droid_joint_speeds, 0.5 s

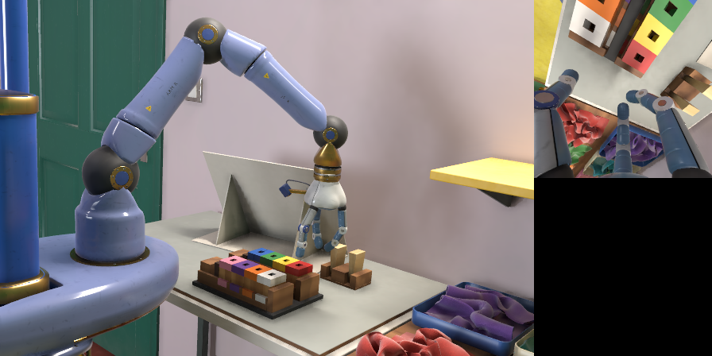R joints 10 32 -33 104 23 51 -54, 434 -261 158, 2 2 -100, 100 0 2, 52, tips 0 -75 147, 12 7 147, -12 7 147. Torso joints 573. Base. Camera -643 -1040 574, 73 65 -20, 67 -74 6

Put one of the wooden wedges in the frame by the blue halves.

[-0.01, 0.38, 0.12, -0.67, 0.07, 0.30, 0.30, 0.63, 0.000, 0.000, 0.000, 0.000, 0.000, 0.000, 0.000, 0.000, 0.000, 0.000, 0.000, 0.001, 0.000]
